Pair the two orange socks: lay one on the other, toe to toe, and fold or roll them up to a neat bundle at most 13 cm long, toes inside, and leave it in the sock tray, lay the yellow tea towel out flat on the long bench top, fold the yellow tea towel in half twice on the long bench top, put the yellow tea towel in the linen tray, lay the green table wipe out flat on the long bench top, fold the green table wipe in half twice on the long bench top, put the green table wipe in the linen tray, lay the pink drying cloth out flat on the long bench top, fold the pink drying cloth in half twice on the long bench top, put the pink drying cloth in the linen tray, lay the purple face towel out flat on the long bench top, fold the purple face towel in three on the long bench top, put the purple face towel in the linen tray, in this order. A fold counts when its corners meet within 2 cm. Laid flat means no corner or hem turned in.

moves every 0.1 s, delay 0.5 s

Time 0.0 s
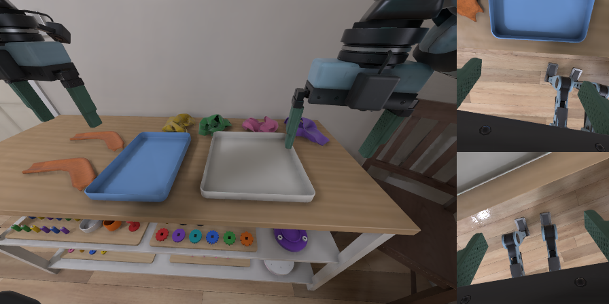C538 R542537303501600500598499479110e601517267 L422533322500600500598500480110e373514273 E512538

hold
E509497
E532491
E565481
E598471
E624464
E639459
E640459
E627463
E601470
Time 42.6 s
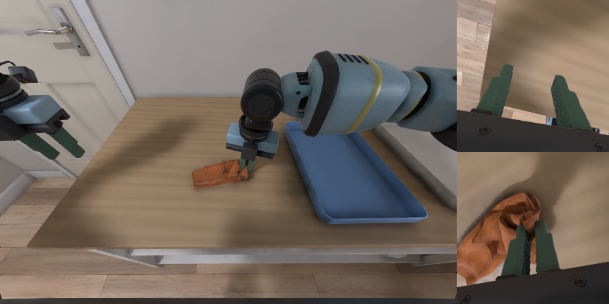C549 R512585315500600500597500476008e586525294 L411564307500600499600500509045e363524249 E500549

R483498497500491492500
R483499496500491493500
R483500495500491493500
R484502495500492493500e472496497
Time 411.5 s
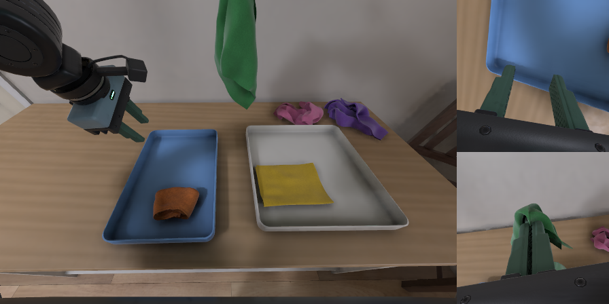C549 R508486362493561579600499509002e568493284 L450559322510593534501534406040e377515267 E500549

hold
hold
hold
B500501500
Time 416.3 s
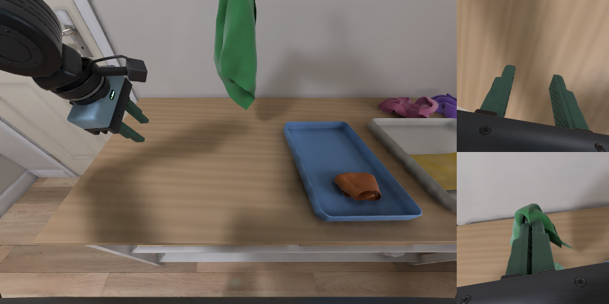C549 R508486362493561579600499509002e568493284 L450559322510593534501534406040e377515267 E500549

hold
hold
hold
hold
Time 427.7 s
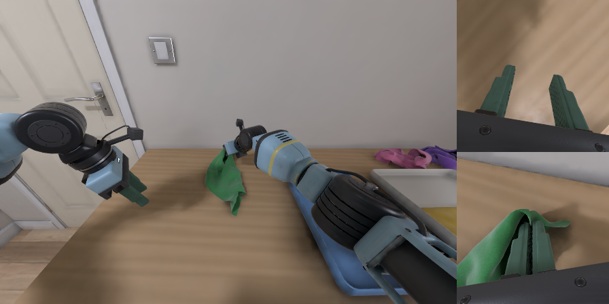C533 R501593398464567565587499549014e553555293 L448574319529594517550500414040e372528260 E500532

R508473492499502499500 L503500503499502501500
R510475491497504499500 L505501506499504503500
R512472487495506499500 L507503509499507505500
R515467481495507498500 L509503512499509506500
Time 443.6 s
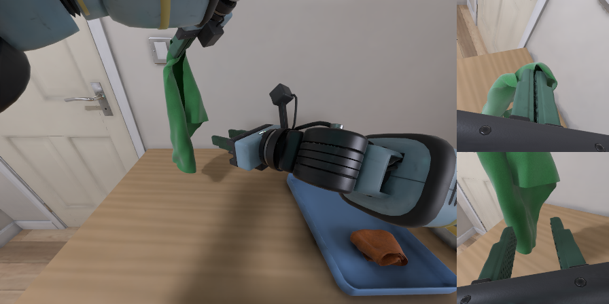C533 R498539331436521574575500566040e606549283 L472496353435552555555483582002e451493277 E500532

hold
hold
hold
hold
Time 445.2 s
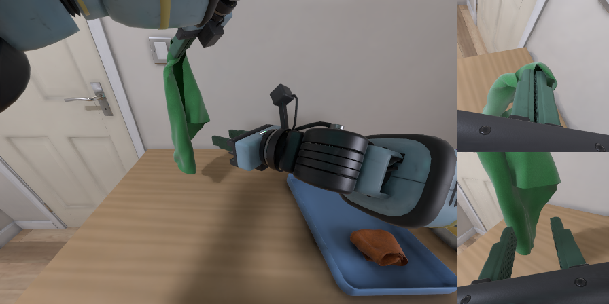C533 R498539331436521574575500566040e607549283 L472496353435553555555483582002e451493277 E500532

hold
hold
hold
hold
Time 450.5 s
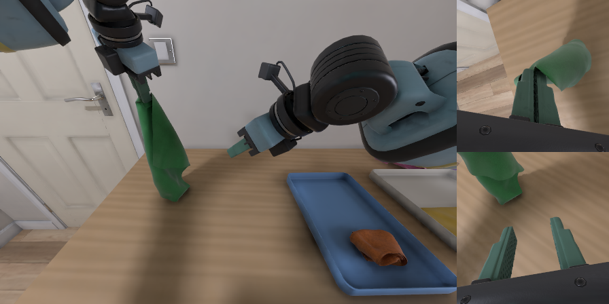C533 R506543325451570552571497571040e604528283 L450521348483588545574541447002e406500275 E500532

hold
hold
hold
hold
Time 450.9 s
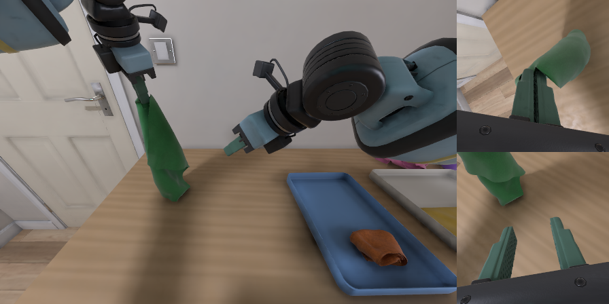C533 R505542326451570551571497571040e603528283 L450521348484589543566542438002e406501275 E500532

hold
hold
hold
hold
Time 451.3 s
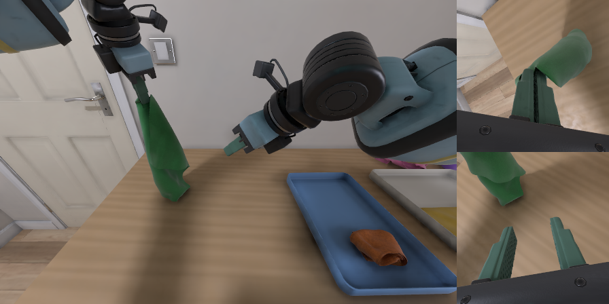C533 R505542326451570551571497571040e603528283 L450521348484589543566542438002e406501275 E500532

hold
hold
hold
hold
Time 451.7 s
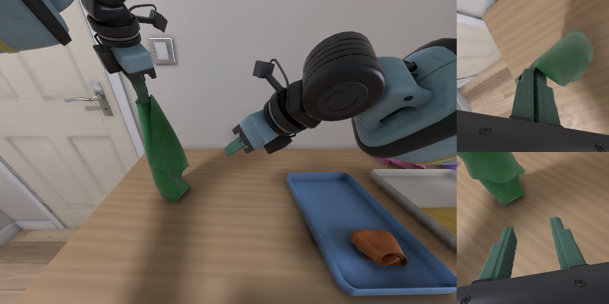C533 R505542326451570551571497571040e603528283 L450521348484589543566542438002e406501275 E500532

hold
hold
hold
hold
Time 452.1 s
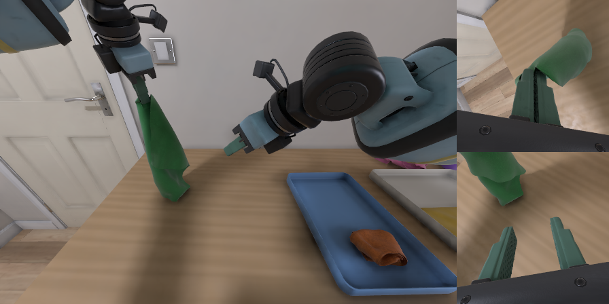C533 R505542326451570551571497571040e603528283 L450521348484589543566542438002e406501275 E500532

hold
hold
hold
hold
hold
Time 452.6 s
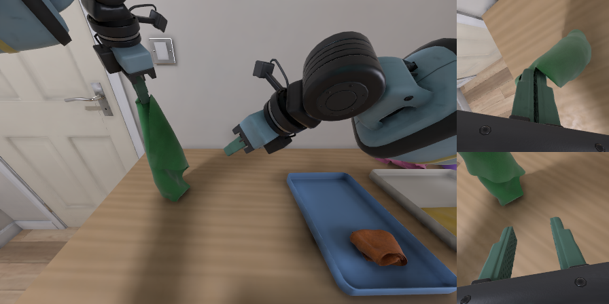C533 R505542326451570551571497571040e603528283 L450521348484589543566542438002e406501275 E500532

hold
hold
R504501499499500499500e503495497 L506495496
R509502498498500498500 L513491491e507491497
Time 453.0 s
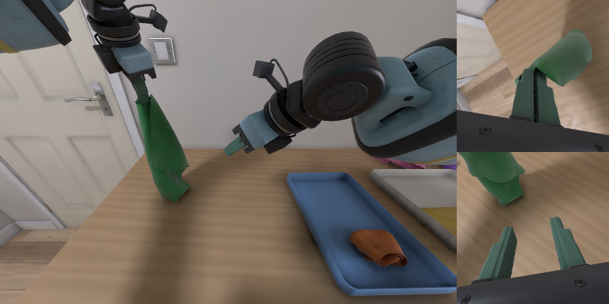C533 R505542326451570551571497571040e603528283 L450521348484589543566542438002e406501275 E500532

R514504497497500497500 L520487486
R516507496496501497500 L523487484
R517509496495501496500 L524489484
R518510495495501496500 L524490483
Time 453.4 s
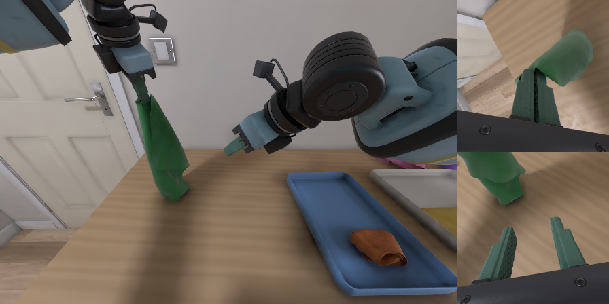C533 R506543325452571551571498571040e604527283 L451521347484589543566542438002e406500275 E500532

R519511495495501496500 L524492481
R520512495496501496500 L524495480
R520513494495501496500 L524498480499501500500e510491497
R521513493495501495500 L524500481
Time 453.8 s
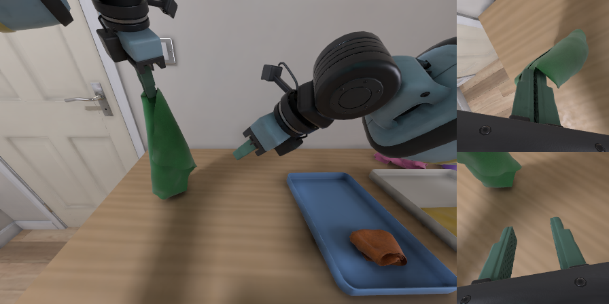C533 R512545324455576547571498570040e607527281 L460515341484589543566542438002e411496274 E500532

R521512494495501495500 L524503480498502499500
R520513495495501496500 L524506479498503498500
R519514495495501496500 L523509480498503498500
R519515494495501496500 L523512481498503498500
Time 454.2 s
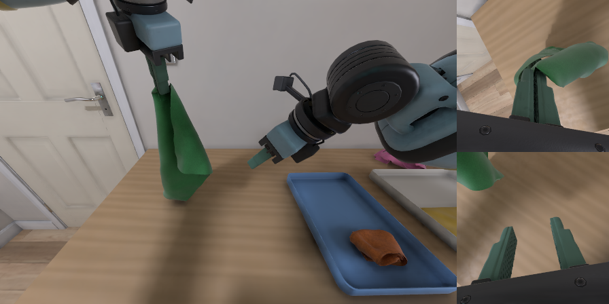C533 R522551321461582542572499569040e612529278 L471513332484589543566542438002e416493273 E500532

R518516495495501495500 L520516483497504498500e504502502
R515518496494501494500 L515520488496505498500
R508516497494501495500 L503523499496505498500
R502513499495501496500e496498503 L492524511497505498500
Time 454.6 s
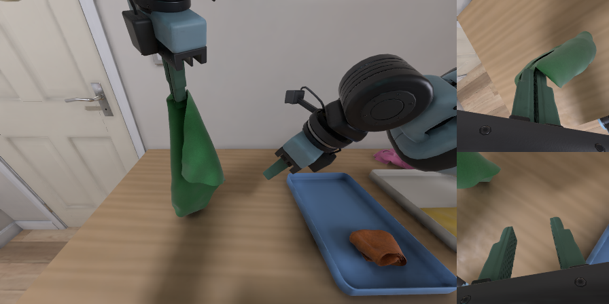C533 R529556319467587537573499568040e617531275 L480516324487590542565539435002e420492274 E500532

R500510500496501497500 L486523517497504498500
R500507500497501497500 L485521518498504498500
R500507500497501497500 L486520518498504498500
R499506500497501498500 L485519518498503499500
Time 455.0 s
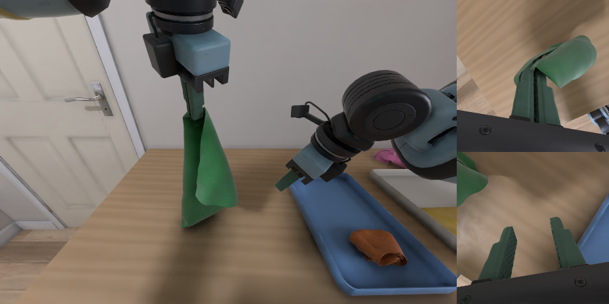C533 R535563317473592530574499567040e618533274 L486523319492592538561535429002e419494276 E500532

R500506500497500498500 L485520518498503499500
R500506501498500497500 L486521518498503498500e488514502
R497506502498500498500 L486522517498504498500
R494506502498501498500 L485521516497504498500
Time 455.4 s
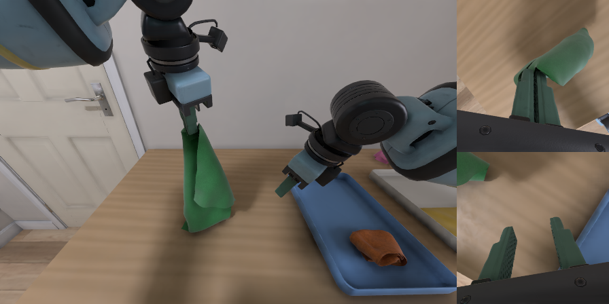C533 R535567317478594525575499566040e616533275 L481533327497594535558530424002e413502279 E500532

R492505502498501498500 L485521516497504498500
R490505503498500498500 L486523517497505498500
R488505503498500498500 L486523517497505498500
R486505504498501499500 L486522516498504498500
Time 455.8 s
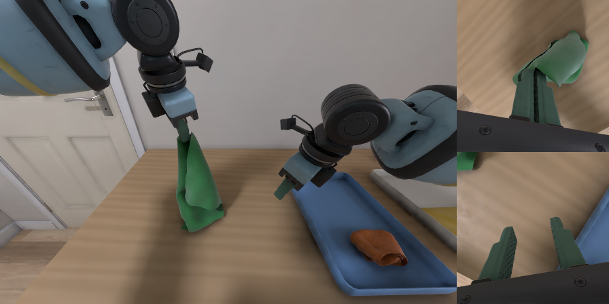C533 R535568317481596522575499566040e614533277 L474541334501595532554526420002e408507280 E500532

R485504504498501499500 L486522515498504498500
R485504504498500498500e483496509 L486522515497505498500e495512502
R484504504498500498500 L487522516497505498500
R485504505 L487523516497505498500
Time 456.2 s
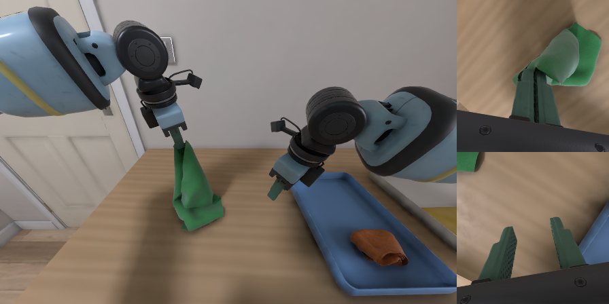C533 R530571319485597519576499566040e609533281 L467552342507596527549520415002e404515282 E500532

R486505505499500499500 L486524516497505497500
R486505504499500499500 L486523517497505497500
R484505504499500499500 L486521518497505498500
R483505505499501499500 L488520517497505498500
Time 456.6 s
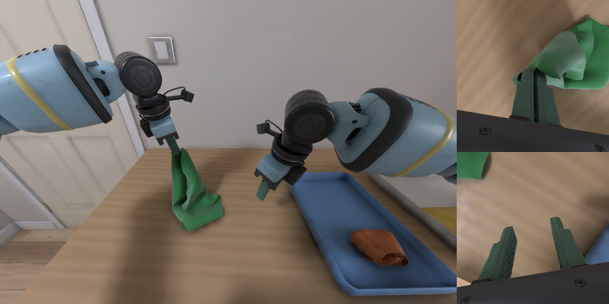C533 R523573321487598516576500565040e602532285 L461562349511597522543515411002e402521283 E500532

R483504505498501499500 L488521516496505498500
R483504504498500499500 L487522516497506498500
R482505505499500498500 L486522516497506497500
R482505505 L488520515497505497500
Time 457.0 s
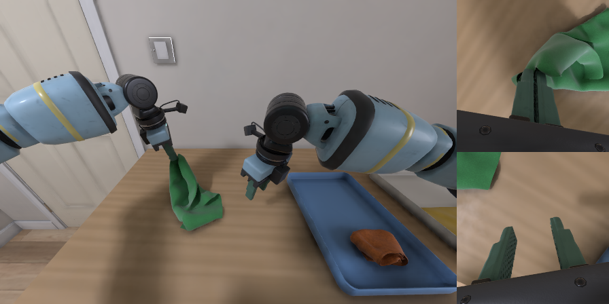C533 R518575322488598514576499565040e595533288 L456571356516597517538510408002e402528285 E500532

R485504504499500499500e485498503 L490516512498503498500
R490503503 L493511508499502500500
R495501501 L496505504499501500500
hold
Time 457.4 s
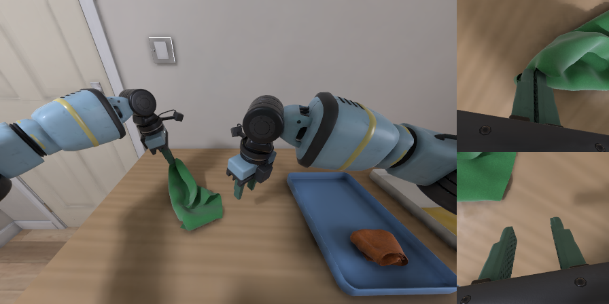C533 R510577324491599512577499564040e586533291 L450580363521597510530503405002e406535288 E500532

hold
hold
hold
hold
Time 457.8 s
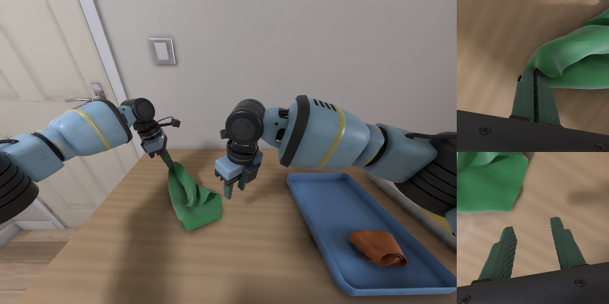C533 R505579326492599511576499564040e581533292 L447586367523597506526500404002e411538290 E500532

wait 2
Re500506501
Re499513502 Le500498500
Re498516502
R497499500500502500500
R492501500499506499500
R485501502498510499500
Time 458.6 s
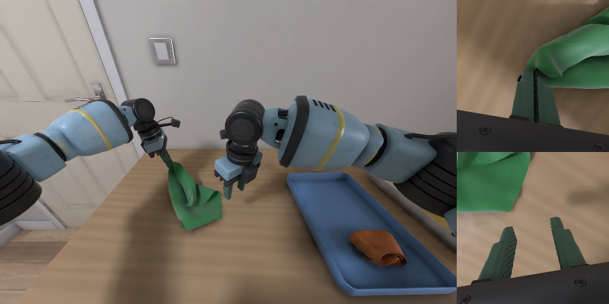C533 R505578326492599511576499564040e581534293 L447586367523597506527500404002e411538290 E500532

R479502504497514499500
R476503504497515499500e470495503
R476505504497515499500
R476506504497516499500
